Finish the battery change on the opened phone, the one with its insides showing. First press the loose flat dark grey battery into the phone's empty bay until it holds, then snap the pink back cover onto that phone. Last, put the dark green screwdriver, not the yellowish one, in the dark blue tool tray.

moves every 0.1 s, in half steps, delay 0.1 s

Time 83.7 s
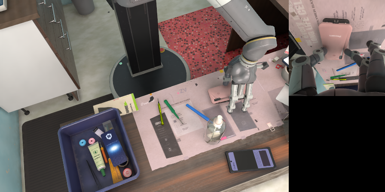C559 R565722382483598493515496401050t500459676i530595676m500533677r470595676e510584408

R506510500
R506506500
R504502500
R504502499
R503502497
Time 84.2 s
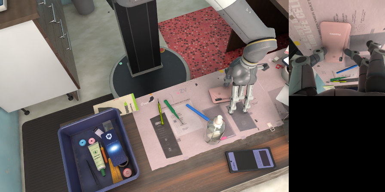C559 R567724383483598493515495401050t500459676i530595676m500533677r470595676e512586408

R503502497
R501504497502498499500
R500504500504500500500
R497506499504500500500
R499508498504500500500
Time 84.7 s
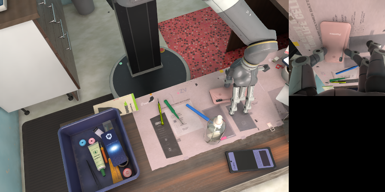C559 R568725382483598494515497401050t500459676i530595676m500533677r470595676e512588407

R499510498
R498514501
R498516501
R498518501
R498518501
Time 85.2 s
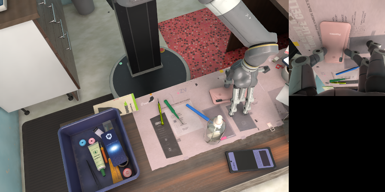C559 R568726382483598496515499401050t500459675i530595676m500533677r470595676e511590406

R498520501
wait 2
R498512501t500518497i500502499m500475493r500502499
R498506501t500522495m500470490
R500504500t500516497i500509495m500479494r500509496
Rt500505499i500517490m500497499r500520489
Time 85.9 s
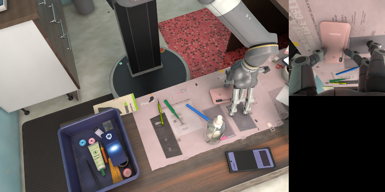C559 R568726382483598497515499401050t500458675i530596676m500532677r470596675e511590406

R500504500t500497501i500524485m500510501r500520487
Rt500495501i500519487m500512501r500516489
R500504500i500512491m500513501r500511491
Rt500494501m500505501r500507494
Rm500501500
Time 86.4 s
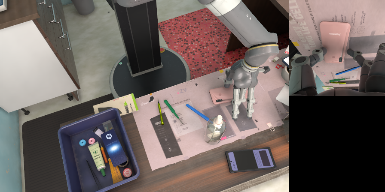C559 R568726381483598497515499401062t500458675i530623659m500543678r470621660e511590406

R499500503t500494501m500499500
R494476500495502498500t500494501
R487450499490506491500t500495500
R473442496479512480500t500500499i500502498
R459452494471516470500t500502500
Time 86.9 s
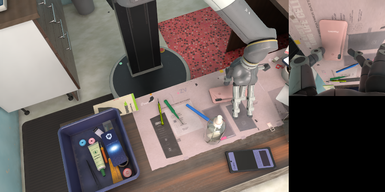C559 R567720381485599493513495401069t500452676i530623658m500544678r470625657e508584408

R457464495472516468500t500503500
R464472497478514470500e497422559
R471478496482512475500e524436566
R480484497486508482500
R485488499490506487500
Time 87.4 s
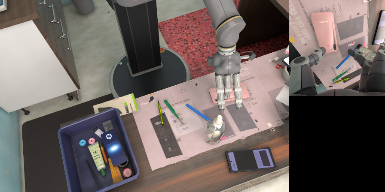C559 R557710379509595471495471404067t500454676i530623659m500544678r470625657e505560423

R484492498493506488500
R485492499493504488500e484490504
R485492499492504490500e468496489
R487490499491506488500e453500480
R483488496490506485500e437504471
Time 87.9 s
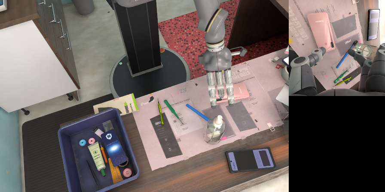C559 R553708379518591463486465407067t500454676i530623659m500544678r470625657e503556427

R479484495488508479500e420508467
R474482495486510475500e416512466
R481486496490506480500e440510478
R495494498496502489500e472506489
hold
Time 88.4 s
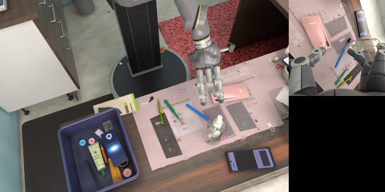C559 R548703378530582452474459413067t500454676i530623659m500544678r470625657e486557420

hold
hold
hold
Rt500499500m500501500
Rt500491503m500509502
Rt500475504m500525503
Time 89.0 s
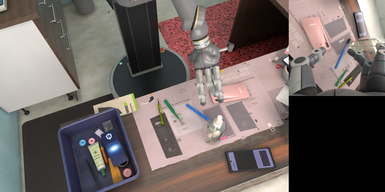C559 R548703378532582452473459413067t500454676i530623659m500544678r470625657e485558419

Rt500465502m500536501
Rt500464498m500534498
Rt500477497m500522497
Rt500488497
Rt500493497m500504499
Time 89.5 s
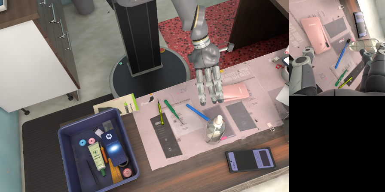C559 R548703378532582452473459413150t500413678i530623659m500587679r470625657e485558419

Rt500497498
R491502499503504501500t500504499i500502498m500495500
R469506493511516500500t500511500m500488500
R442512484520530501500t500511499
R411520477529544504500t500509499m500490499
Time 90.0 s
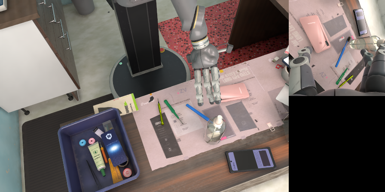C559 R545704377529583453468462413146t500414677i530622659m500584679r470625657e484557420

R408520478529548504500t500507499m500490499
R438510483519534504500t500507500m500489500
R467506492510518505500t500507500m500488500
R479504495506512504500t500507500m500488500
R479506495505512502500t500507500m500489500
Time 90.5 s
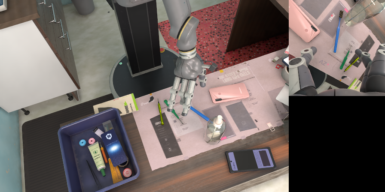C559 R526708373513592464441478422116t500427676i530622659m500566678r470625657e489553425

R477506496505512502500t500508500m500488500e524500508
R479506495506512504500t500508500m500488500e529500508
R479506495506512504500t500509499m500488495
R479506495505512502500t500509499m500488489
R479506495505510502500t500510499m500487483
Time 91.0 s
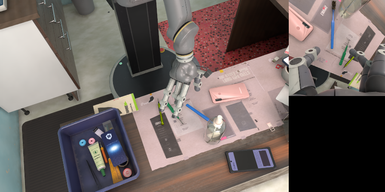C559 R520710371507594468433481428086t500437676i530622659m500547677r470625657e496553427

R479506495505512502500t500510500m500489487
R474508493506516504500t500510499m500490493e593520530
R460514490507522506500t500512491m500490498e592532522
R450518487509528507500t500512487m500495500e579540510
R451520485509528507500t500512484m500495500e563544501
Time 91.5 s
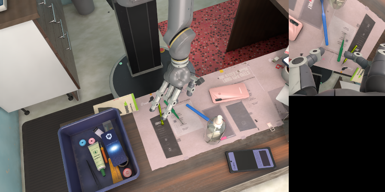C559 R512712370501596473423483438052t500453673i530622659m500528660r470625657e516557433

R457530489507522508500t500511489m500497500e540544487
R476548494504514505500t500508495m500497500e512540470
R489546498501506504500t500506499e498532468
R496522500t500505501e499514486
Rt500506501e499502498
